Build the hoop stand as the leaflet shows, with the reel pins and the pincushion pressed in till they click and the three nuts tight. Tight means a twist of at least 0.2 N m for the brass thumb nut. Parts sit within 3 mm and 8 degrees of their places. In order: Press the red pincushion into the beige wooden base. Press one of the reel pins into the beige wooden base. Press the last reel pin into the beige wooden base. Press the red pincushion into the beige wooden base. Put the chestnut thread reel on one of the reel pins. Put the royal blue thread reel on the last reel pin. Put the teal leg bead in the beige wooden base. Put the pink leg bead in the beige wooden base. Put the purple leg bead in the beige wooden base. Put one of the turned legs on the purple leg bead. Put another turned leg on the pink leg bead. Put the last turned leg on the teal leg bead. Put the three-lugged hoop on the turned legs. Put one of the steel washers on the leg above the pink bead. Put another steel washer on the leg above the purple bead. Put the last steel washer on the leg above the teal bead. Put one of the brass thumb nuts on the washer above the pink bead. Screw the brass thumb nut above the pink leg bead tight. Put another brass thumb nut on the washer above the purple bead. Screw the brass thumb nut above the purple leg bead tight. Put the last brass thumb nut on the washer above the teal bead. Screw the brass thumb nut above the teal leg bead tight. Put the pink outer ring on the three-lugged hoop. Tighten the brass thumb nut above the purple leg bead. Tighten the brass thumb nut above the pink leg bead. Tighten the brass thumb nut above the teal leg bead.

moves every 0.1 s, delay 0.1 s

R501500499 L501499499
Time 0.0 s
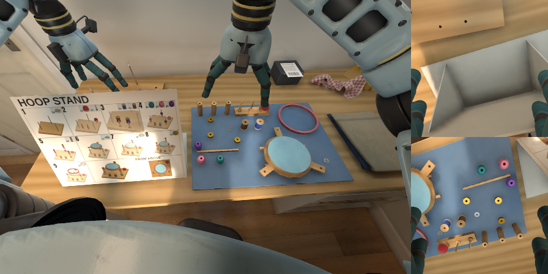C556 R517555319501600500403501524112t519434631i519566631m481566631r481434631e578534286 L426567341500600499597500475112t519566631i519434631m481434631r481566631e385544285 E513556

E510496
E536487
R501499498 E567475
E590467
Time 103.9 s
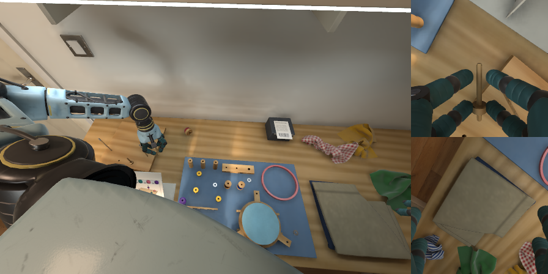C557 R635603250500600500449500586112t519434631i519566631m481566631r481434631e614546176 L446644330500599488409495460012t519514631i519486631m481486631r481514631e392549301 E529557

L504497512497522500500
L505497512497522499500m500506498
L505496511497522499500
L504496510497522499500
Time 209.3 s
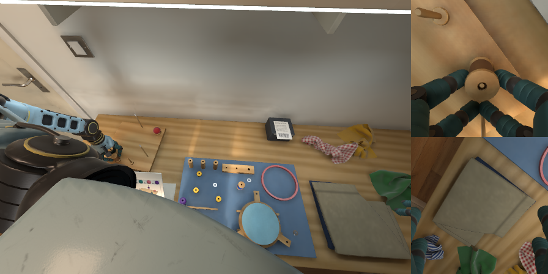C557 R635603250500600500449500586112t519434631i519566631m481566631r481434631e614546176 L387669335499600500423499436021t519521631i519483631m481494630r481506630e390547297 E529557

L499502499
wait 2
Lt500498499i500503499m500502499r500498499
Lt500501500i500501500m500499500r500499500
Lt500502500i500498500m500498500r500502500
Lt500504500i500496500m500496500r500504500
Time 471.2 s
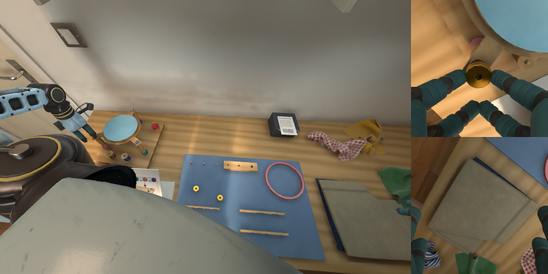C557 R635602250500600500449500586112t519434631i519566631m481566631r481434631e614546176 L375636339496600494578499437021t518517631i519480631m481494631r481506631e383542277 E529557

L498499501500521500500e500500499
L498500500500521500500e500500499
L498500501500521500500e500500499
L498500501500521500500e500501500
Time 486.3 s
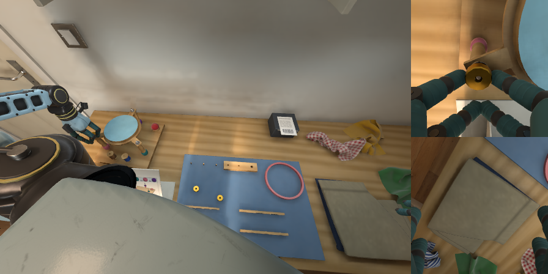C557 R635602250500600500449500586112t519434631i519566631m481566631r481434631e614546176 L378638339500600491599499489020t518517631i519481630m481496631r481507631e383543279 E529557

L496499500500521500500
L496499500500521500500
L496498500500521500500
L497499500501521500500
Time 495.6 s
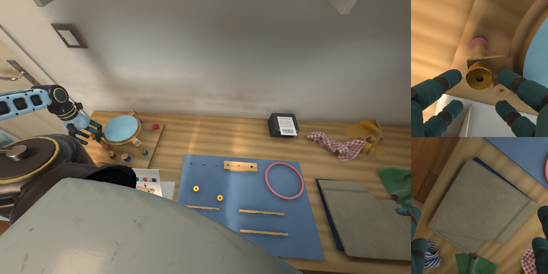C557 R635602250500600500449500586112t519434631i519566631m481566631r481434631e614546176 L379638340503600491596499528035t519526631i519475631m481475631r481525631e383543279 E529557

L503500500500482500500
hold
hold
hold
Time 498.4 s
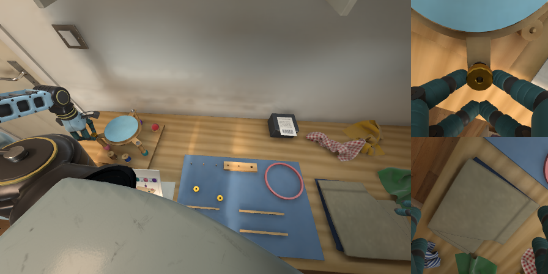C557 R635603250500600500449500586112t519434631i519566631m481566631r481434631e615546176 L373639342491600497523499403019t519518630i519482631m481494630r481506630e383545279 E529557

L500499507500544500500
L502499506500544500500e500502499
L503499506500544500500e499503498
L504499506500544500500e500503498
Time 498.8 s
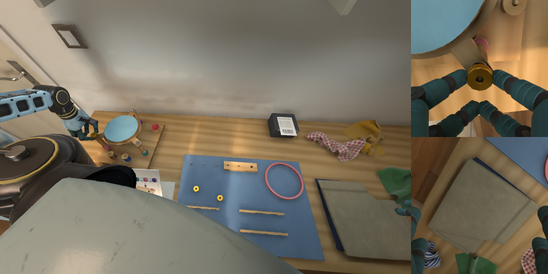C557 R635603250501600500449500586112t519434631i519566631m481566631r481434631e615546176 L372638345491600502468499405019t519518631i519482631m481494630r481506630e383544279 E529557

L505500505500544500500e500501500
L506500505500544500500e500501500
L506499504500544500500e499502499
L506499503500543500500e500502499
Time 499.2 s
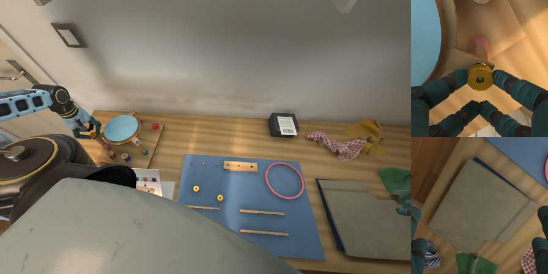C557 R635602250501600500449500586112t519434631i519566631m481566631r481434631e615546176 L374638348493600507423499436019t519518631i519483631m481494630r481505630e383544279 E529557

L507500502500542500500e500502499
L507500501500537500500
L506500500500529500500
L504500500500518500500
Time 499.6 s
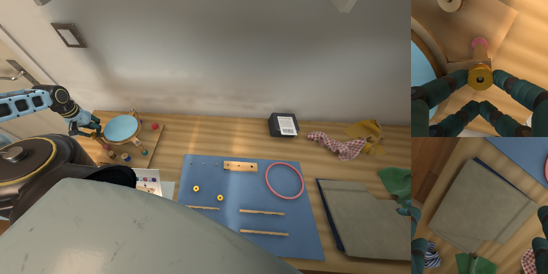C557 R635602250501600500449500586112t519434631i519566631m481566631r481434631e615546176 L376638349497600509402499481019t519518631i519483631m481494630r481505630e383545278 E529557

hold
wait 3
Lt500495499i500507498m500507497r500493497
Lt500501500i500499500m500501500r500501500
Lt500502500i500498500m500498500r500502500
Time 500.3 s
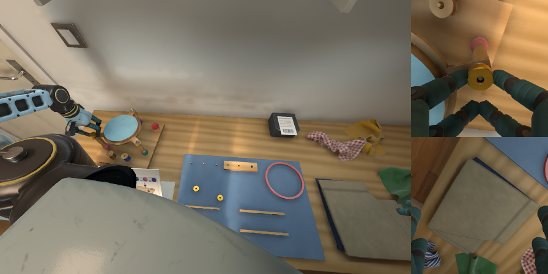C557 R635602250501600500449500586112t519434631i519566631m481566631r481434631e615546176 L376638350498600509400499492020t519519631i519483631m481494630r481506630e383545278 E529557

Lt500504500i500496500m500496500r500504500
Lt500509500i500490500m500484500r500515500
Lt500510500i500493500m500483500r500517500
L500499499t500504500i500496500
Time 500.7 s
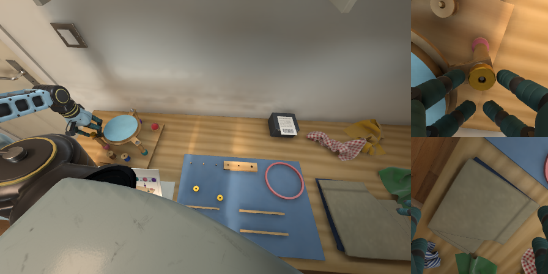C557 R635602250500600500449500586112t519434631i519566631m481566631r481434631e614546176 L376638349498600509400499492034t519526631i519476631m481485631r481515631e383545278 E529557

Lt500497500m500493500r500507500
hold
hold
hold
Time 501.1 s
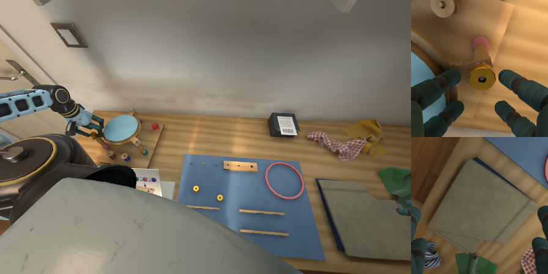C557 R635602250500600500449500586112t519434631i519566631m481566631r481434631e614546176 L377638349498600509400499492035t519526631i519474631m481475631r481525631e383545278 E529557

hold
L498499499500491500500
L496499498500482500500
L494498498500471500500
L494498497500463500500
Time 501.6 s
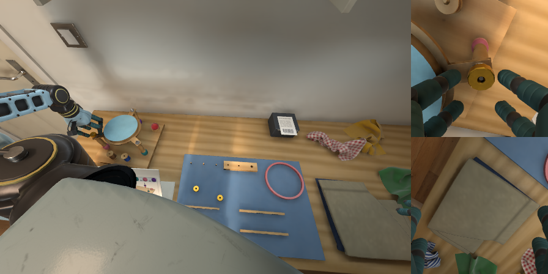C557 R635602250500600500449500586112t519434631i519566631m481566631r481434631e614546176 L376638349497600509402499478035t519525631i519474631m481475631r481525631e383544278 E529557

L493499496500458500500
L494500494500456500500e499501499
L494500494501456500500
L495500494501456500500
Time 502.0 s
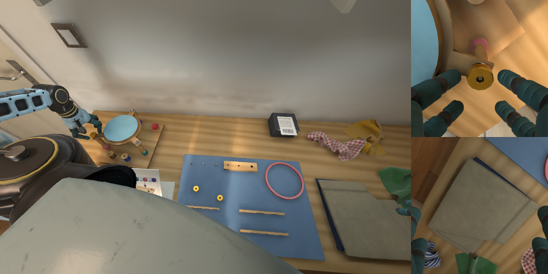C557 R635603250500600500449500586112t519434631i519566631m481566631r481434631e614546176 L373638347493600506426499432035t519525631i519474631m481475631r481525631e383544279 E529557

L496500493500456500500
L498500493500456500500
L499500493500456500500
L499500493500457500500
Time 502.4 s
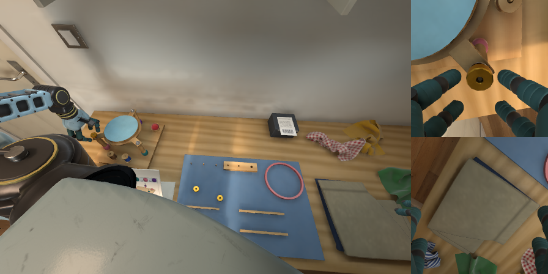C557 R635603250500600500449500586112t519434631i519566631m481566631r481434631e614546176 L372639345491600502473499404035t519525631i519474631m481475631r481525631e383544279 E529557

L500500492500457500500e500501500
L501500492500456500500e500502499
L502499492500456500500e499502499
L502499493500456500500
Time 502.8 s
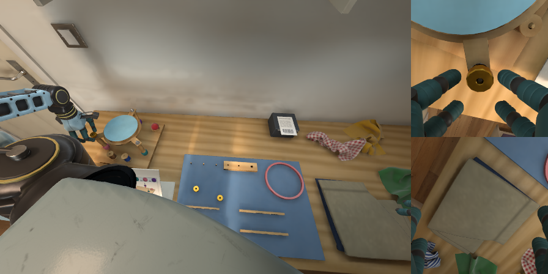C557 R635602250500600500449500586112t519434631i519566631m481566631r481434631e614546176 L373638342491600497527499404035t519525631i519474631m481475631r481525631e383544279 E529557

L503499494500456500500
L504499495500456500500
L505499495500456500500
L505499496500457500500
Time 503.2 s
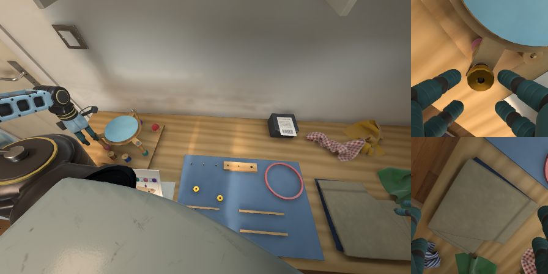C557 R635603250500600500449500586112t519434631i519566631m481566631r481434631e614546176 L374639340494600492574499432035t519525631i519474631m481475631r481525631e383545280 E529557

L506499496500457500500
L506499497500456500500e500502498
L507500498500456500500
L507500498500456500500
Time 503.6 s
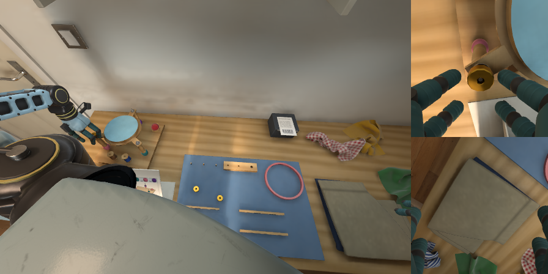C557 R635603250500600500449500586112t519434631i519566631m481566631r481434631e614545176 L377638340499600490598499481035t519525631i519474631m481475631r481525631e383543280 E529557

L507499499500456500500
L506499500500458500500
L505500501500463500500
L504500501500471500500
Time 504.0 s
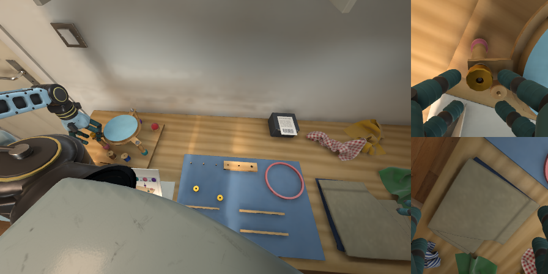C557 R635602250500600500449500586112t519434631i519566631m481566631r481434631e614546176 L379638340504600491594499534035t519525631i519474631m481475631r481525631e383543279 E529557

L502500500500483500500
L501499500
L500499499500498500500
hold
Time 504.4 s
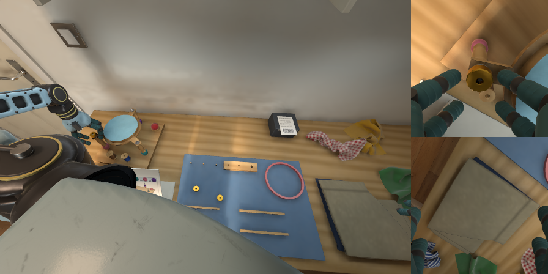C557 R635602250500600500449500586112t519434631i519566631m481566631r481434631e614546176 L380638341506600492585499553035t519525631i519474631m481475631r481525631e383543280 E529557

hold
L501499498t500499500i500501500
L502499497t500496499i500507499m500506499r500494499
Lt500495500i500505500m500504500r500496500
Lt500495500i500505500m500504500r500496500
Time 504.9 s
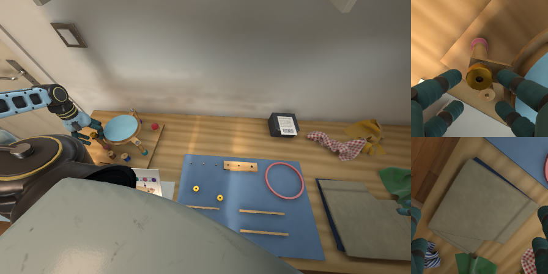C557 R635602250500600500449500586112t519434631i519566631m481566631r481434631e614546176 L381638340506600492585500553032t519524631i519476631m481476631r481524631e383542279 E529557

Lt500496500i500504500m500504500r500497500
Lt500495500i500505500r500496500
Lt500500501i500500501m500504500
L500499499501501500500t500501500i500499500m500504501r500496501
L499500498501508500500e499503497
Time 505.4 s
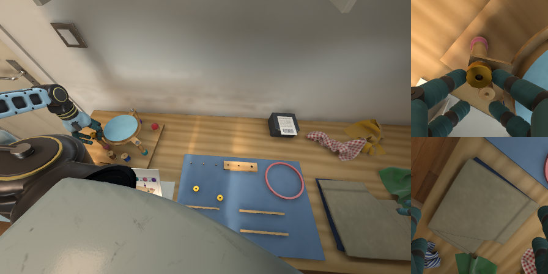C557 R635602250500600500449500586112t519434631i519566631m481566631r481434631e614546176 L381637340506600492585500553023t519519632i519480632m481483631r481518631e383542279 E529557

L497500497500518500500m500504500r500496500e499503498
L495500496500529500500m500505500r500495500e500501499
L494499497500537500500m500505500r500495500
L494500498500542500500m500505500r500495500
